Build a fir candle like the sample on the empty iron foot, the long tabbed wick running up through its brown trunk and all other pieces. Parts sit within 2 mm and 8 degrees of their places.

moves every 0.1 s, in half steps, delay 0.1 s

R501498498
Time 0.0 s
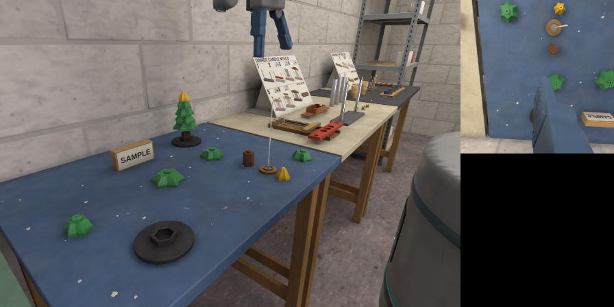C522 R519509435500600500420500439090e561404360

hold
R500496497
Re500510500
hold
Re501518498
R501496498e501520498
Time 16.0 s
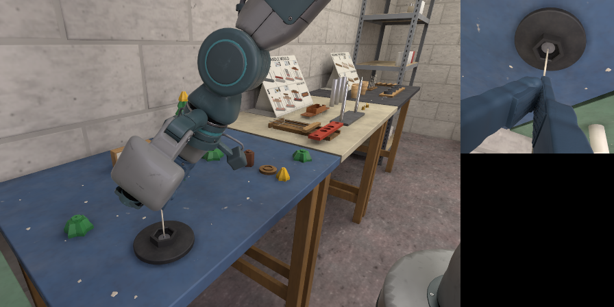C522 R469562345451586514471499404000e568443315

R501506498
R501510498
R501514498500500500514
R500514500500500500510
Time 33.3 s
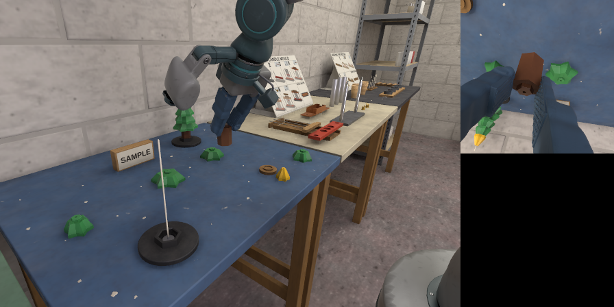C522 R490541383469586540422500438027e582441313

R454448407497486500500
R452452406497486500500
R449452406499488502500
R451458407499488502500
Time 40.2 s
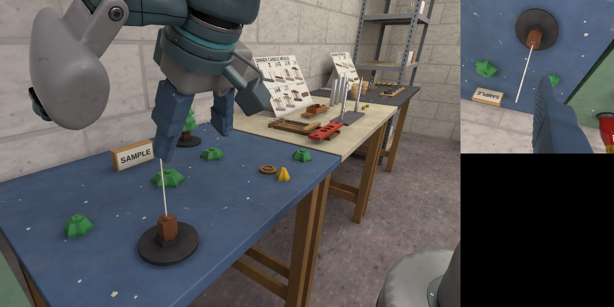C522 R476529333465587536430502428084e588441308

R474440583499504494500
R469458594501504496500
R468474598502504494500
R468486598502504494500
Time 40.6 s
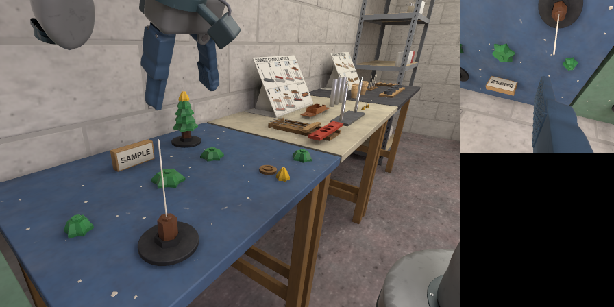C522 R470520352470589536429504430084e580441310

R468500598501504496500
R467512597501506496500
R469532591502506494500
R472550583504504495500
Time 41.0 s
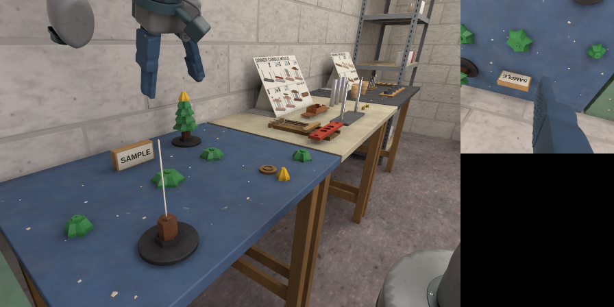C522 R462523372476590536427507432084e566444317

R477570570502504497500
R480584555502504497500
R486596539502504494500
R490604530502504494500
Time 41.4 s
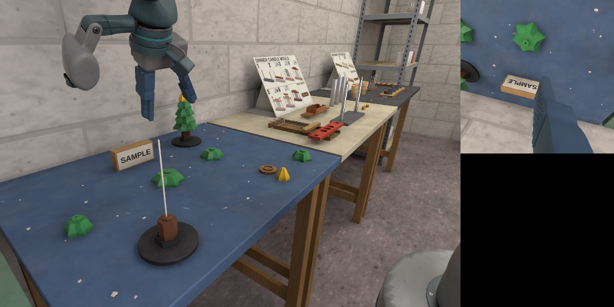C522 R457540384481591537425511434084e552449325

R496606522501504496500
R501602513
R502584507501502498500
R503562502
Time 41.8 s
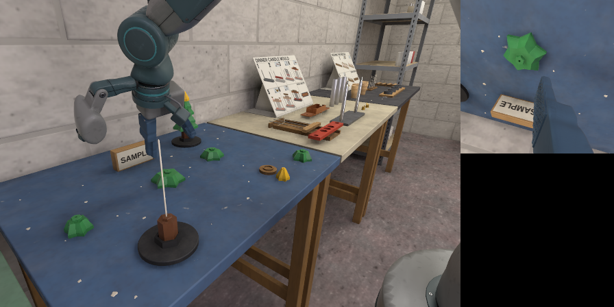C522 R457561388484591537424513436084e543455330

R503542500
R503526500
R503512500
hold
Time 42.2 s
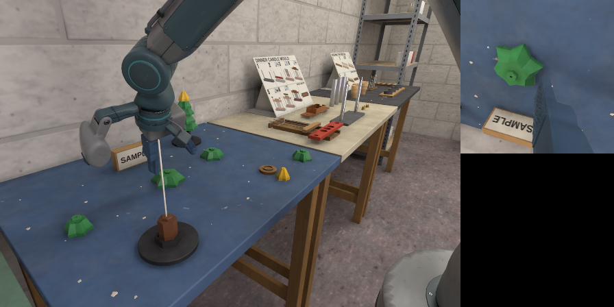C522 R457568388484591538424513436084e540457331

hold
hold
R489518519
R477536535
R477546535
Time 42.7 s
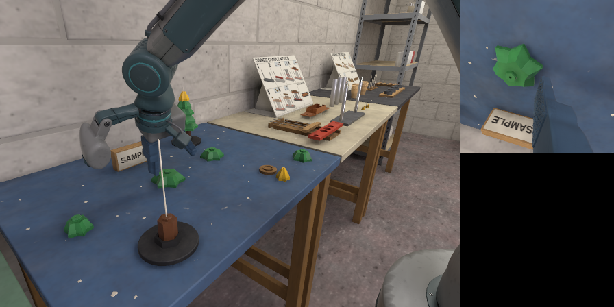C522 R455571391484591538424513436084e536460334

R486534522
R496520512
R501512506
R503506502
